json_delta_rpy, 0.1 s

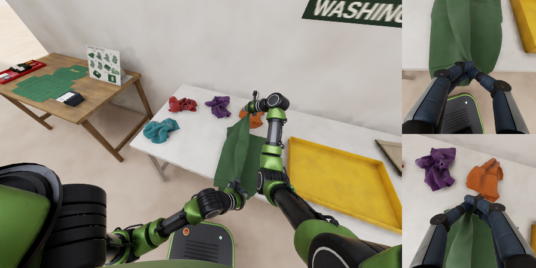R 777 -195 215, 67 -1 -74, 11 -99 11, 0, tips 0 -3 145, 12 0 146, -12 8 147. L 334 -134 121, 65 -27 -71, -33 -94 6, 0, tips 0 7 145, 12 1 146, -12 -5 146. Base. Head 8 52. Camera 106 4 790, 61 9 -79, 14 -99 0

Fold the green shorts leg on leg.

{"left": {"position": {"x": 0.1, "y": 0.1, "z": -0.4}}, "base": {"forward": -1.6, "left": -6.8, "turn_left": 0.0}}
